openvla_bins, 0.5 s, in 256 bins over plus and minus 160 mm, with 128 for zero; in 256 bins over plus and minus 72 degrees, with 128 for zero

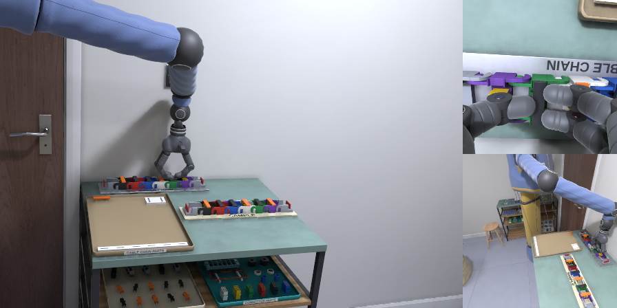R -226 93 1966, -13 95 29, -94 -3 -34, 7, tips 0 -16 158, 15 13 160, -15 13 160. Base. Camera 717, 10 -95 -29

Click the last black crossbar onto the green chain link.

127 130 129 128 128 128 0 128 126 129 128 129 128 128 129 129 128 128 128
